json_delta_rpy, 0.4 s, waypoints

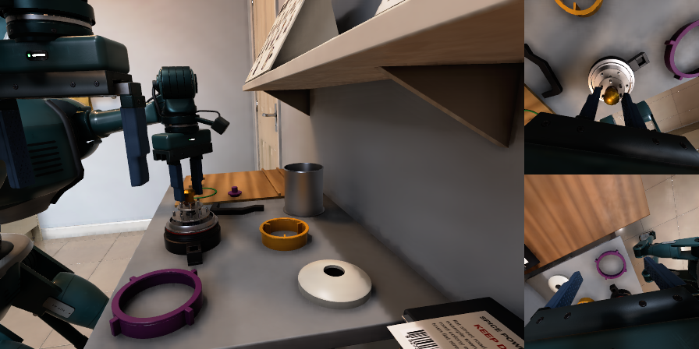R 330 -394 221, -1 0 -100, -98 20 1, 110. L 403 -112 110, 0 0 -100, -68 -74 0, 38. Base. Camera 466 -706 286, 14 96 -25, 99 -16 -4

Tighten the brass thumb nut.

{"left": {"position": {"x": 0.0, "y": 0.1, "z": 2.3}, "rotation": {"roll": 0.0, "pitch": 0.0, "yaw": 10.9}}}
